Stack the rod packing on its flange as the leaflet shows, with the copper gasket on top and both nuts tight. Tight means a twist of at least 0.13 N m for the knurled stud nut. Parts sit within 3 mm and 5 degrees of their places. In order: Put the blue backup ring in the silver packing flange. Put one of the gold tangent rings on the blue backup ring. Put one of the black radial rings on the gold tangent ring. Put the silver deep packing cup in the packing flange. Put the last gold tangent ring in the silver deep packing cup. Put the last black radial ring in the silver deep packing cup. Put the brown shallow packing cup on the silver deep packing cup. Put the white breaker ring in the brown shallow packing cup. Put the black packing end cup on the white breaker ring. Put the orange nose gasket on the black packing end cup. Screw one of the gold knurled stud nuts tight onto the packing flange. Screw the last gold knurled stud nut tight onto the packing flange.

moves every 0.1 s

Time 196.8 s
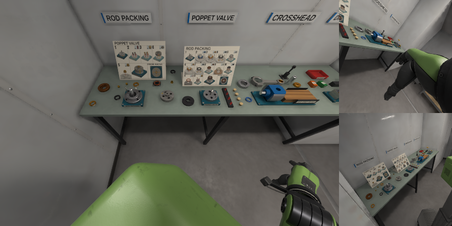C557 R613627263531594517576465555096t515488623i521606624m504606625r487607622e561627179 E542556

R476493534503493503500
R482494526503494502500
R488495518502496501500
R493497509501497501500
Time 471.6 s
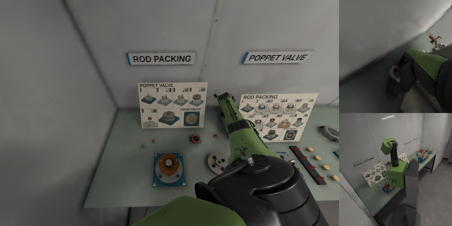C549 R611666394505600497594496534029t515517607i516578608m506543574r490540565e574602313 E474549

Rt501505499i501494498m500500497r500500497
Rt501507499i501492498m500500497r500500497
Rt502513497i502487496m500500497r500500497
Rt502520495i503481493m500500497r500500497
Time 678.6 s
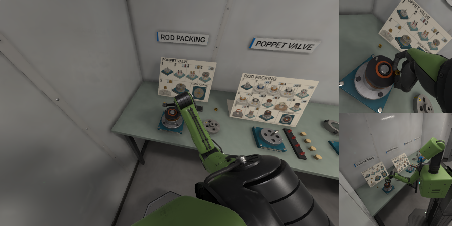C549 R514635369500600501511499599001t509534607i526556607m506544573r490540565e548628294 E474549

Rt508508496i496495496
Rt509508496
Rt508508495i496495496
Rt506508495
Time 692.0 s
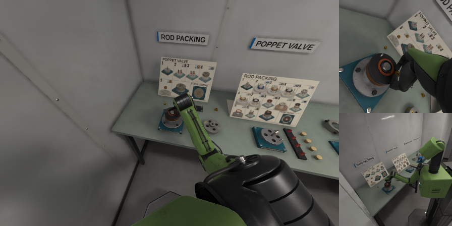C549 R513634369514599507486495599008t517529606i518561608m506543574r490540566e547629293 E474549

Ri500495500
Ri500495500
Rt500504499i500496498m500500499
Rt501511496i502491494m500500497r500500497
Rt502517493i504485489m500500497
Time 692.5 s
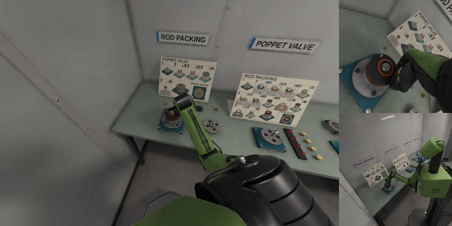C549 R513634369514599507486495599006t517529606i518558609m506543573r490540565e547629293 E474549

Rt502517492i504483488m500500497r500500497
Rt502518491i504480487m500500497r500500497
R500501500m500500497
Ri504479486m500500497r500500497
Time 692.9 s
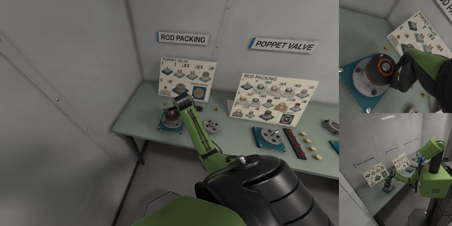C549 R513634369514599507486495599005t518531607i519559609m506543570r490540561e547629293 E474549

Rt502517490m500500497r500501497
hold
Rm500500497r500501498
R500502500500501501500
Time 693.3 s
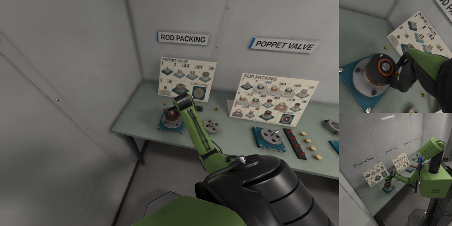C549 R513634369514599507486495599005t518531607i519559610m506543566r490541558e547629293 E474549

R501502498499506503500
R502502497498510506500m500501498r500501499
R502502497497513508500
R502502497497514508500
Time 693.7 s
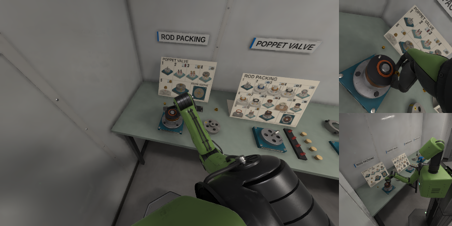C549 R513634369507600504498496600005t516532607i519559610m506544563r490542556e548628293 E474549

R502501497496514508500
R501501497496514507500
R501502497496514507500
R501502497496515507500
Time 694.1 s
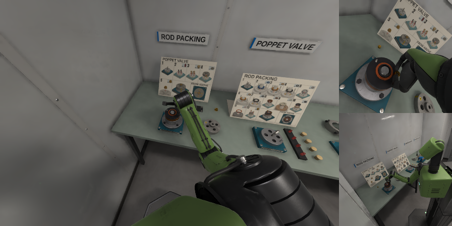C549 R513634369497600500516501599005t515532607i519559610m506544563r490543556e547627295 E474549

R501501496496515507500
R501501496496514506500
R502502496497509504500
hold
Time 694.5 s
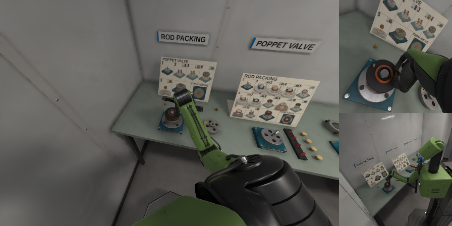C549 R513633369488599497533507594004t515533607i519559609m506544563r490543556e546627296 E474549

hold
hold
Rt506516490i503480487m500501500r500501499
hold
hold
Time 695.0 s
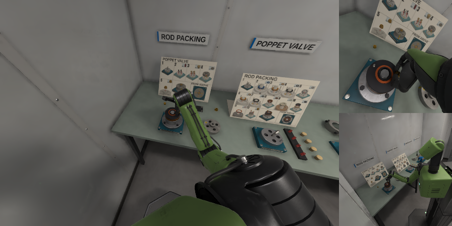C549 R513633369488599497533507594004t517533607i519559609m506545563r490543556e546627296 E474549

hold
hold
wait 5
R501499499500500500500
hold
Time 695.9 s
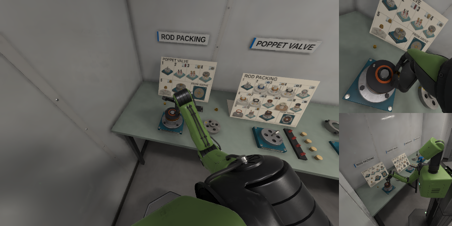C549 R513633369488599497533507594004t517533607i519559609m506545563r490544555e546626296 E474549

R501499498
hold
R500499499500500500500
hold
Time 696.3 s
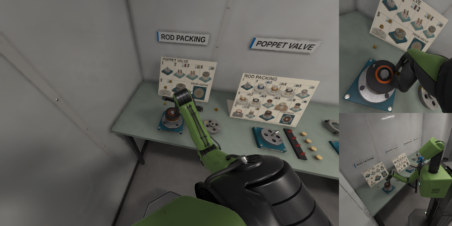C549 R513633370488599497533507594001t520535606i518558609m506545563r490544555e546626297 E474549

hold
R500498496t498508497i505481487
Ri504481487
hold
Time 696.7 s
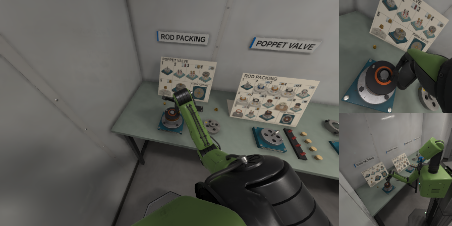C549 R513634370488599497533507594000t522544602i518555609m506545563r490544555e546626297 E474549

R501500494t497503499i503486489m500499502r500499502
R502501492499501500500t496494501i501499495m500498506r500499505
R502502492500495497500t495485504i499510498m500500508r500497508
R501501494501488494500t494482505i498512499m500500506r500499507
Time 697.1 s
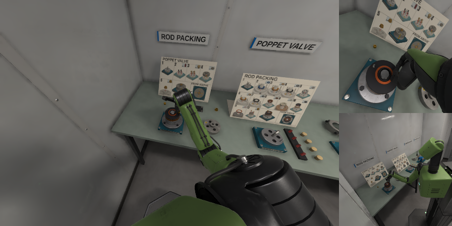C549 R513634369490599496531507595000t522542601i519558607m506544568r490542560e546626296 E474549

R501501496503484492500t494481506i498512500m500500506r500499505
R500501500504483492500t496488502i499505500r500499503
R499502502504482491500t500497500
R498500502504483491500t501502499i500499500
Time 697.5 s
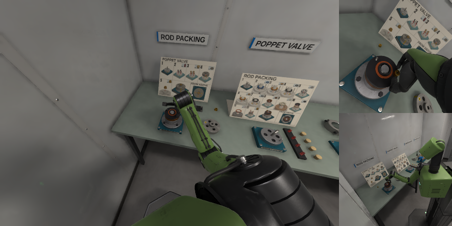C549 R513634369502600500508500600018t516523607i517569607m506544574r490540566e547628295 E474549

R498499501504483491500
R499499501504484491500
R500500501503489493500
R500500501501495497500
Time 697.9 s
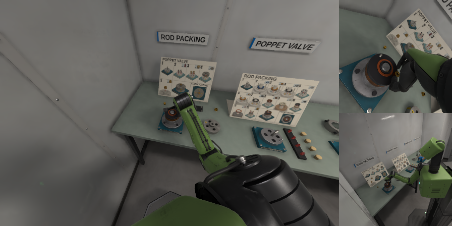C549 R513634370514599507487495599015t517526606i517568607m506544574r490540566e547628293 E474549

R499500500
hold
hold
hold
R500500499t500504500i500495500
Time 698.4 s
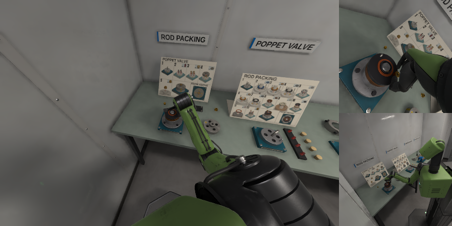C549 R513634370514599507486495599015t517526606i517568607m506544574r490540566e547628293 E474549

hold
R501501499i500495500
Rt500502500i500495500
R500500500t500501500i500495500
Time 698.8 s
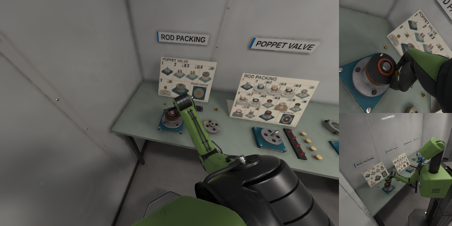C549 R514635369514599507486495599008t517530606i518562608m506544574r490540566e547629293 E474549

Rt500497500i501495500
Ri501495500
R500500500t500503499i500498498
Rt501510497i501494496m500500497r500501498
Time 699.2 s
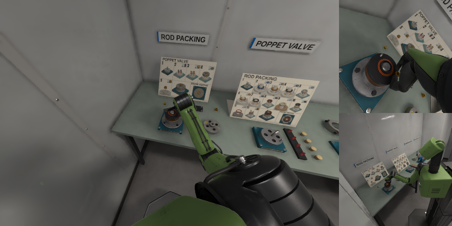C549 R513634369514599507486495599007t517529606i518558608m506544574r490540566e547628293 E474549

Rt501515495i502489493r500500497
Rt502515493i503486491m500500497r500500497
Rm500500497r500500497
Rt502512494i503487492m500500497r500500497
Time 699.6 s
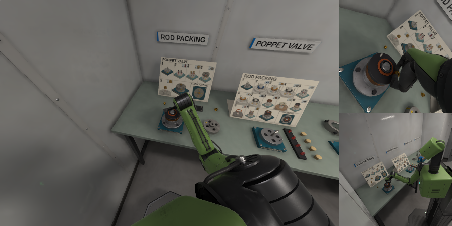C549 R513634369514599507486495599005t518531607i519560609m506544570r490540562e547629293 E474549

Rt502513493i503485491m500500497r500500497
Rt501515491i502483489m500500497r500500497
Rt501517490i502482488m500500497r500501497
Ri504482487m500500497
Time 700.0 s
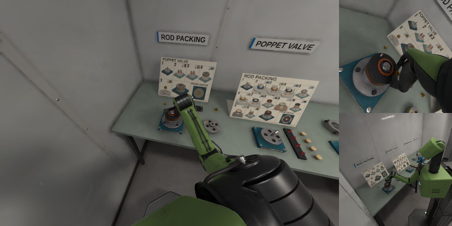C549 R513634369514599507486495599005t518532607i519560609m507544566r490541558e547629293 E474549

R500501501500501501500m500500497r500501498
R500501499499505503500m500501498r500501498
R501501498498510506500
R501501497497513508500
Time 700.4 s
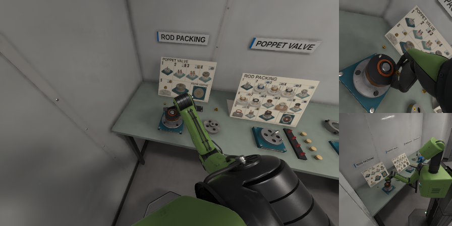C549 R513634369510599505493496600005t516532607i519560609m507545563r490542556e548628293 E474549

R500501497497514508500
R500501497497514508500
R501500497497514508500t505516490i503482489m500500499r500501500
R501500497496514507500
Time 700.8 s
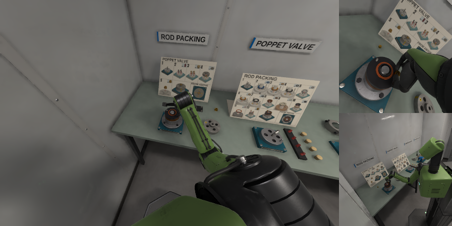C549 R513634369498600500514500599005t515532607i519560608m507545563r490543556e547628294 E474549

R501500497496514507500
R501500497496514507500
R501501497496513506500
R501501497497509504500
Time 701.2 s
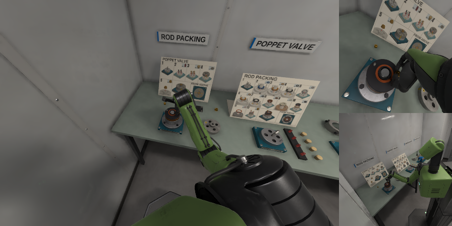C549 R513634369489599496532507595004t517533606i519560608m507545563r490543556e546627296 E474549

hold
hold
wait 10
R500499499500500500500
hold
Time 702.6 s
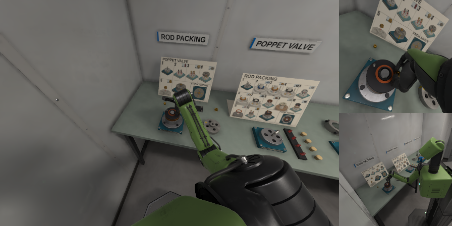C549 R513634369488599496533507594004t516533606i519560608m507545563r490543556e546627296 E474549

hold
hold
R500500499500500500500
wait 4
Rt503509496i502489494
R501500497499501500500t500501500i500499500
R502501496t500498500i500501500
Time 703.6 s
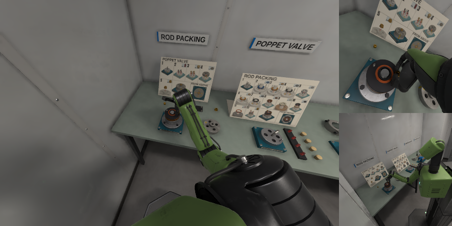C549 R513634369488599496533508594004t517533606i519560609m507545563r490543556e546627296 E474549

Rt499497500i499503500
Rt499495500i499504500
Rt500493501i499507499m500499502r500499502
Ri499507499m500499506r500499505
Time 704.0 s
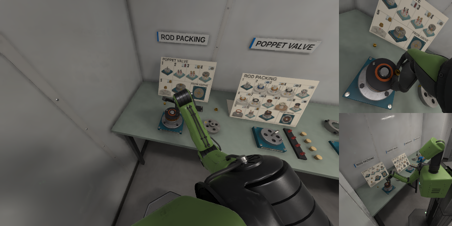C549 R513634369488599496533508594014t516527607i518567608m507544564r490542557e546627296 E474549

Rt501497500i499504499r500499505
Rm500500506r500499506
Ri500499500m500500506r500499505
R500499500500499499500r500499504
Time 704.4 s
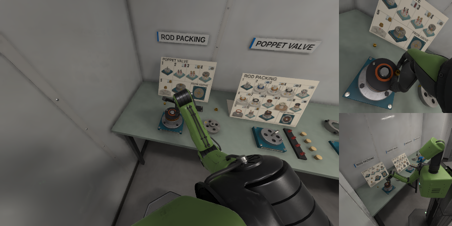C549 R513634369488599496533508594016t517525607i517569608m507543572r490541564e546627296 E474549

R500498500500497498500m500500503
R499497500501494497500
R498495500503489495500
R498494499504487494500
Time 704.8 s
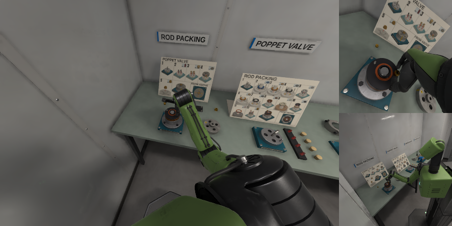C549 R513633369493600497525505597016t517525607i517569608m507543574r490540565e546627296 E474549

R499493499504486493500
R499492500503489494500
R499490503
R499490504
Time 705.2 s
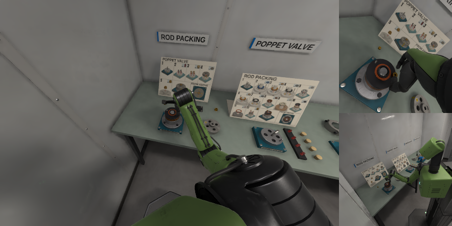C549 R513630369501600500511500599016t517525607i517569608m507543574r490540565e546627297 E474549

R500493503
R500496501
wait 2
R500500500
hold
Rt500500501i499501502
Rt501495508i498507510
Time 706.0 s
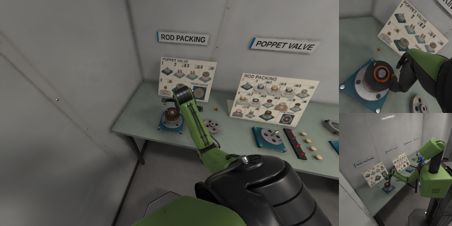C549 R513628370501600500511500599016t517525607i517569608m507543574r490540565e545626298 E474549

Rt502482516i498520516
Rt499471515i499527513
Rt499472508i500526505
Rt498480501
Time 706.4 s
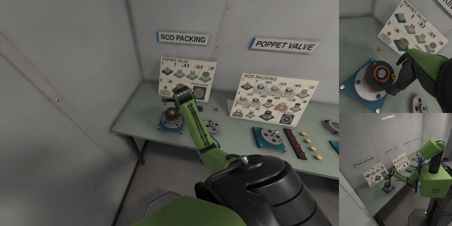C549 R513628370501600500511500599059t517497624i515599625m507543574r490540565e545626298 E474549

Rt498491499i500507499
hold
Rt499499500
R500500500500498499500t500508501i500493501
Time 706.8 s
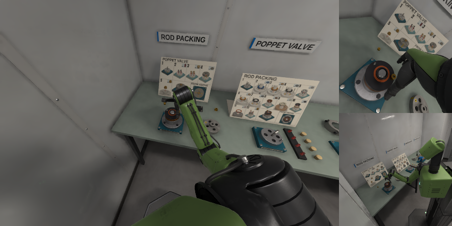C549 R513628370501600500511500599070t515488623i515604624m507543574r490540565e545626298 E474549

R499502500501494497500t500512501i500488501
R498503499502490495500t500514501i500489500
R498503498502488494500i500493499
R498502499502488493500i500491499
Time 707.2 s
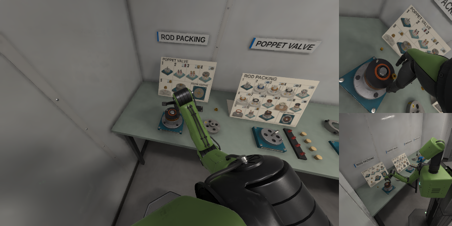C549 R513629369508600503497497600048t515504625i515589625m507543574r490540565e545627297 E474549

R498503499502488493500t500503498i500488500
R499503499502490494500t500509499i500488500
Rt500511500i500488500
Rt500512500i500489500
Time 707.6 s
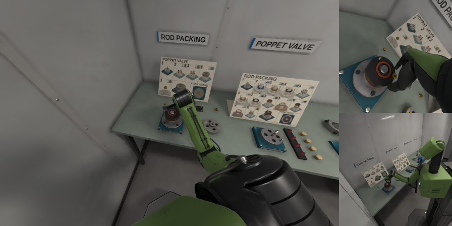C549 R513630369514599507486495599031t515513624i515574625m507543574r490540565e546627295 E474549

Rt500511500i500495500
Rt500509500i500496500
Rt500501500i500495499
Rt501510498i502485496m500500498r500500498
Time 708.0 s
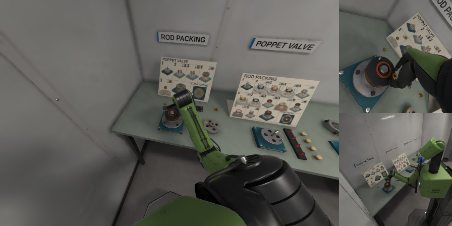C549 R513630369514599507486495599019t515522624i515568625m507543574r490540565e546627295 E474549

Rt500503500i500496500m499500500r500500501
R500500499t500503500i500500501m500500501
Rt499501501i499502502
Rt500503501i500498501m500500501
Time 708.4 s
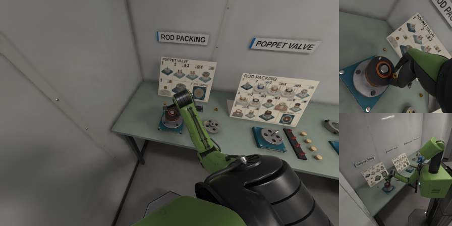C549 R513630369514599507486495599012t515526624i516563625m506543574r490540566e546628295 E474549

Rt500504500i500496500
Rt500506500i501494500
Rt500506500i501494500
Ri500499500
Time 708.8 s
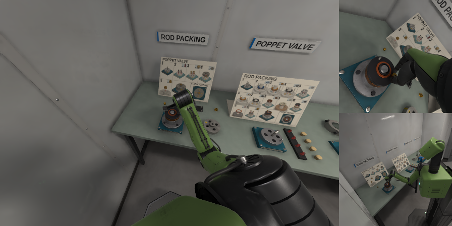C549 R513630369514599507486495599005t515531625i516559626m506543574r490540566e546627295 E474549

Rt500510497i501489496m500500499r500500499
Rt502522492i504477490m500500497r500500497
Rt504532485i507467482
Rm500500497r500500497
R501499499t503532485i507467483m500500497r500500497
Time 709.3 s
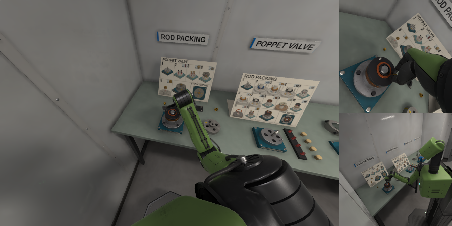C549 R512630369513599507486495599000t521541622i517553624m506544571r490541563e546628295 E474549

Rt500529486m500500497r500500497
Rt498515492i506474485m500500497r500500497
Rt498516492i506474485m500500497r500500497
R504501497t494491505i499506502m500500506r500500506
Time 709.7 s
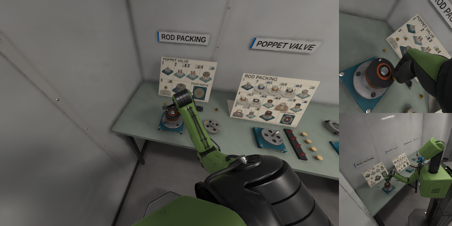C549 R512629369513599507486495599000t522548619i517551624m506544567r490541559e546627295 E474549

Rt494492505
Rt493484504i498511501
R504501498499501500500t492471504i499518500
R503499499499503501500t490462503i499521499
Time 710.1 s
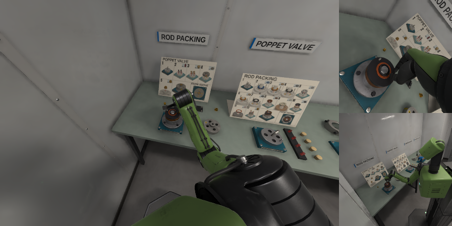C549 R513629369513599507486495599000t522539623i515563625m506544575r490541566e546627295 E474549

R503496500499506503500t489466500i499513500
R501493501499508505500t498490499i500503500
R500493501498510506500t501504500
R501495501498512506500t502509501
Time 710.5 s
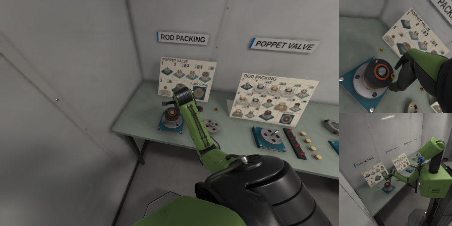C549 R513627369507600503499497600030t514515624i515575625m506544575r490541566e545626297 E474549

R502497501498511506500t502506501
R503498500499509504500t501503500
R502498500499506503500
hold
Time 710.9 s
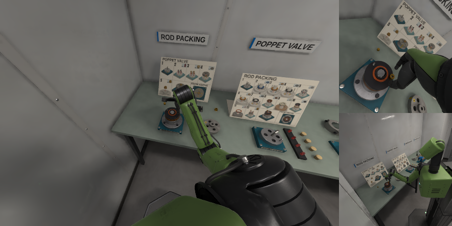C549 R513626369501600501511499599025t515519624i515575625m506544575r490541566e545625299 E474549

R500500500500501501500
hold
R500500500
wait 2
Rt500496501i499505501
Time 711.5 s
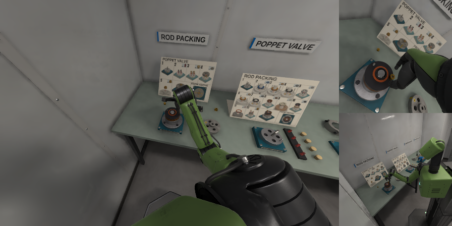C549 R513626369501600501512499599025t515519624i515575625m506544575r490541566e546625299 E474549

Rt500486502i499515502
Rt500477501i500525500
Rt501476498i501524497
Rt500483497
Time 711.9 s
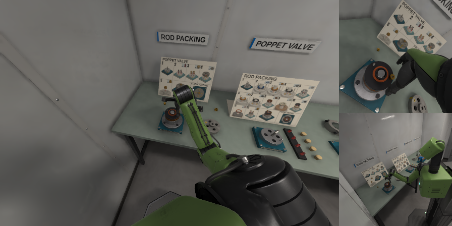C549 R513626369501600501511499599060t515497625i515600626m506544575r490541566e545625299 E474549

hold
Rt500496499
hold
Rt500504501i499496500
Rt500511501i500489500
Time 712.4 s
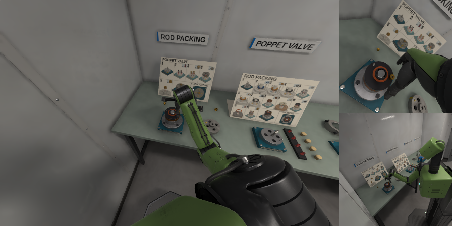C549 R513626369501600501511499599065t515491624i515597626m506544575r490541566e545625299 E474549

Rt500512501
Rt500511499i500494498
Rt500510493i500492487
Rt500512486i501488482
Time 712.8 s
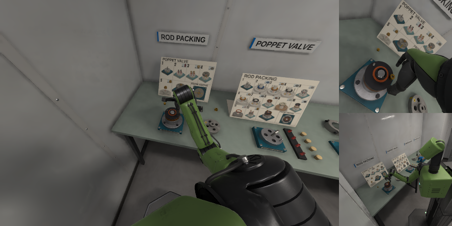C549 R513626369501600501511499599041t515507621i515583618m506544575r490541566e545625299 E474549

Rt501511484i501490485
Rt501511489i501491494
Rt501512495i501490499
Rt501510498i501495500
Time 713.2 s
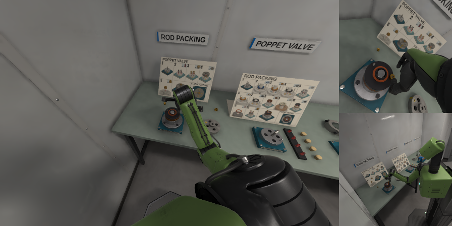C549 R513626369501600501511499599020t517522607i517570608m506544575r490541566e545625299 E474549

Rt500503499i500496499
Ri500498500
hold
Rt501502500
